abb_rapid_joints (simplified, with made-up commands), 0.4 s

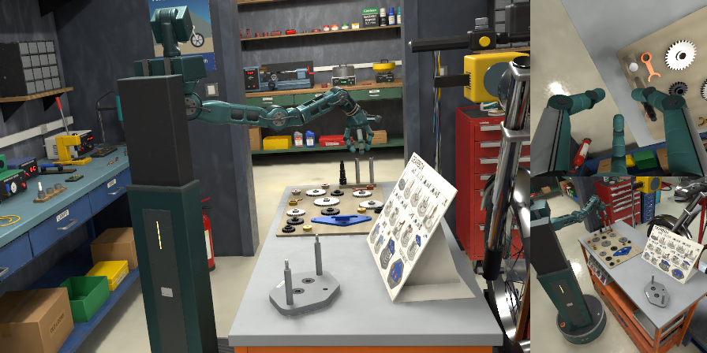R joints 49 70 40 9 -66 167, 534 -505 157, 6 -6 -100, -80 60 -8, 46, tips 0 -32 152, 27 16 152, -27 16 152. Torso joints 658. Base. Camera -1654 -1179 633, 86 44 -24, 43 -90 -9
MoveAbsJ [49.5,69.6,40.0,8.9,-65.7,166.9], v10, fine, tool0;
g_MoveTo 46.0;
Set_thumb [0.0,-31.7,152.4];
Set_index [26.9,15.5,152.3];
Set_middle [-26.9,15.5,152.3];
Set_torso [658.3];
Set_base [0.0,0.0,0.0];

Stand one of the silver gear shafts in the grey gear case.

MoveAbsJ [53.3,67.9,39.8,8.5,-58.4,167.0], v150, fine, tool0;
g_MoveTo 42.7;
Set_thumb [0.0,-28.7,152.4];
Set_index [24.9,14.5,152.3];
Set_middle [-24.9,14.5,152.3];
